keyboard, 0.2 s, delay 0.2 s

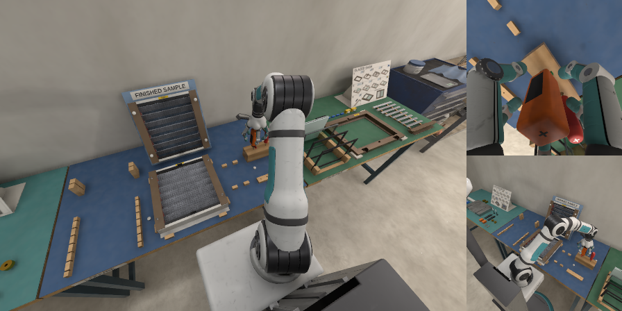R 122 673 704, 0 100 0, 92 0 40, 79, tips 0 -53 147, 43 -14 147, 26 37 147, -26 36 147, -44 -14 147. Base. Camera 846, 0 77 64, 100 0 0

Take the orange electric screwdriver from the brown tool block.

> f8 x29 thumb 0 6 -1 index -8 2 -2 middle -5 -7 -3 ring 3 -5 -2 little 8 3 -3
